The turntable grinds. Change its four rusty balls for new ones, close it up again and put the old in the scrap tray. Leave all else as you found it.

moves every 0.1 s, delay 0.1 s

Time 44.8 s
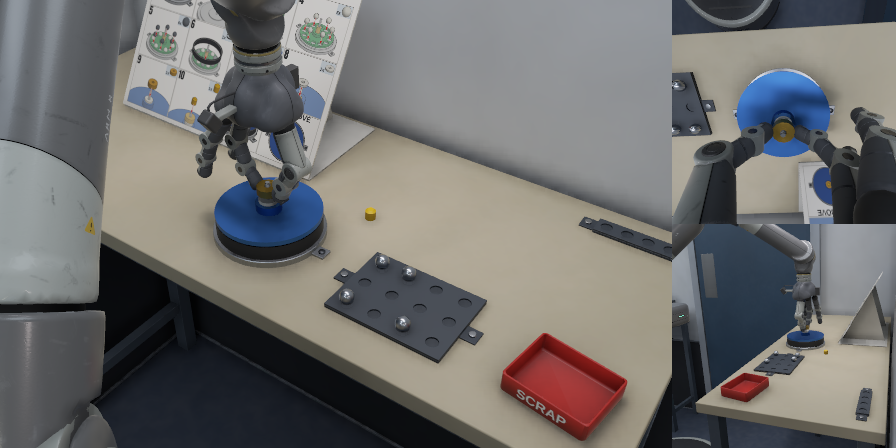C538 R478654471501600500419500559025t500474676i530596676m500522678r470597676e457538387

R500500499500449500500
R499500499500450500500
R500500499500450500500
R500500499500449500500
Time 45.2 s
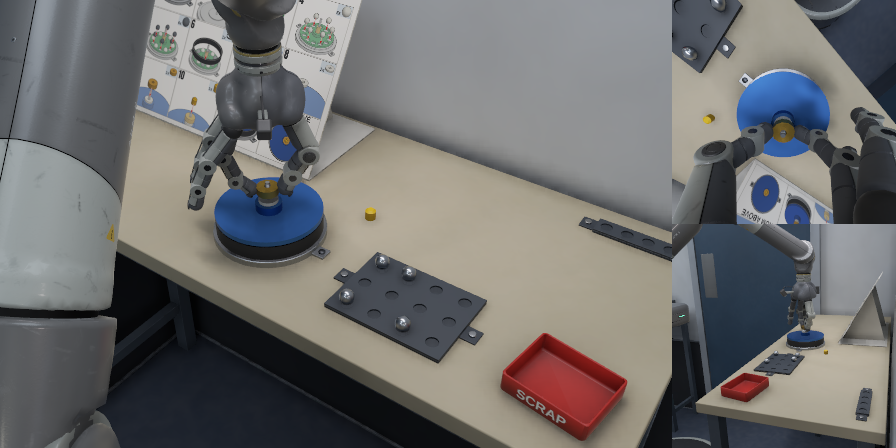C538 R478654471500600500401500483025t500474676i530596676m500522678r470597676e463537385

R500500499500451500500
R500498499500464500500
R500497499500478500500
R500497500500490500500
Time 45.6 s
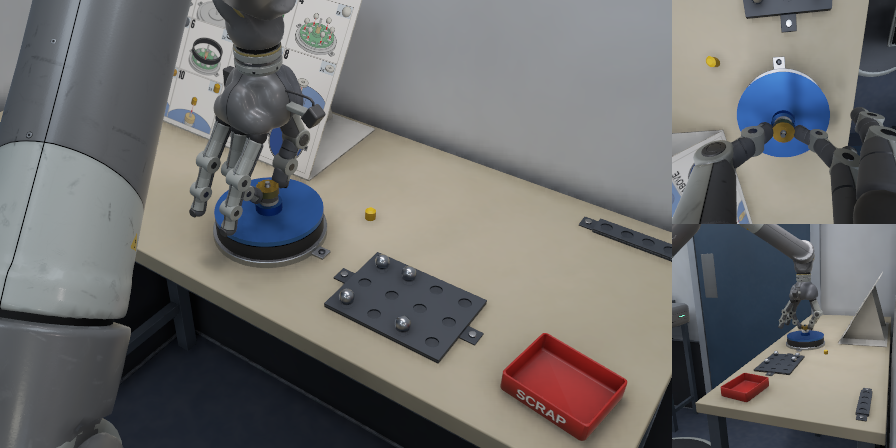C538 R478653471500600500435500424025t500474676i530596676m500522678r470597676e469537384

hold
R500499500500500500500
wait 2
R500496500
R500492499
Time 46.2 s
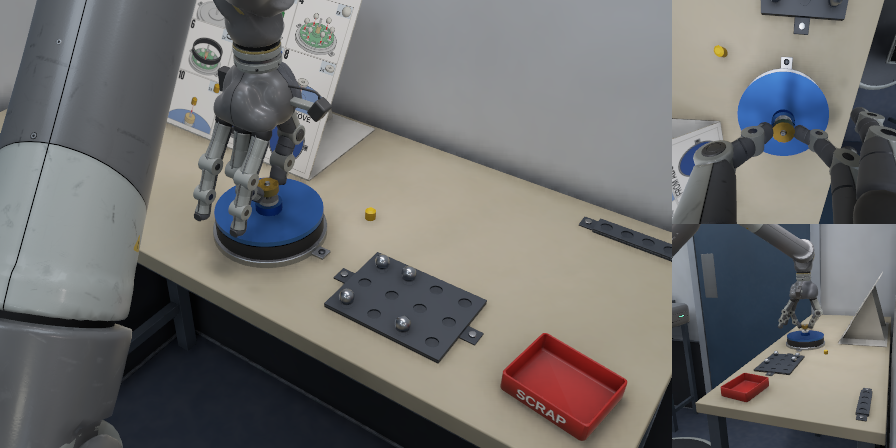C538 R478653471500600500443500418025t500474676i530596676m500522678r470597676e470537384

R500489499
R500488500
R500489500
R500490500
